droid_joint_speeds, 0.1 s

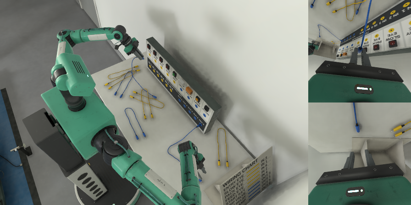R joints 78 83 -108 126 40 -94 132, 405 -542 917, 10 -64 -77, 99 16 -1, 33. L joints 83 64 -71 115 98 -63 -8, 580 221 1153, 34 -54 -77, 85 53 0, 13. Torso joints 685. Base. Camera -26 -627 2127, 37 43 -82, 77 -64 0

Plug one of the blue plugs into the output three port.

[0.00, 0.00, 0.00, 0.00, 0.00, 0.00, 0.00, 0.70, 0.22, -0.01, 0.16, -0.07, 0.13, -0.30, 0.15, 1.00, 0.000, 0.000, 0.000, 0.00]
